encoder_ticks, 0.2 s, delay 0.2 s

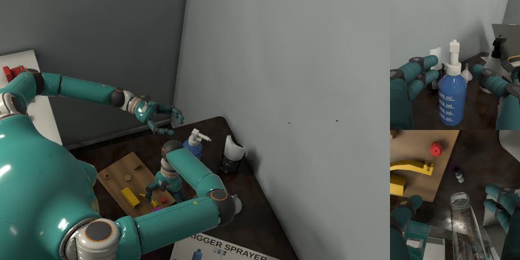R joints 97 39 -96 99 94 -81 142, 378 -103 769, -24 -22 -95, 47 -88 9, 90, tips 0 -56 146, 12 51 147, -12 51 147. L joints 45 52 -44 90 -12 30 155, 550 79 885, 40 -91 1, -91 -40 -1, 47, tips 0 33 146, 12 -32 147, -12 -31 146. Torso joints 444. Base. Camera -138 -643 2300, 42 39 -82, 78 -62 11
3150,2493,957,3177,3112,1131,3668,90,0,-56,146,12,51,147,-12,51,147,2559,2637,1544,3068,1915,2388,3813,47,0,33,146,12,-32,147,-12,-31,146,444,0,0,2048

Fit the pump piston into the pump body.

3116,2498,939,3169,3078,1156,3657,61,0,-44,146,12,33,147,-12,31,147,2559,2636,1545,3067,1915,2390,3812,47,0,32,146,12,-31,147,-12,-31,146,444,0,0,2048
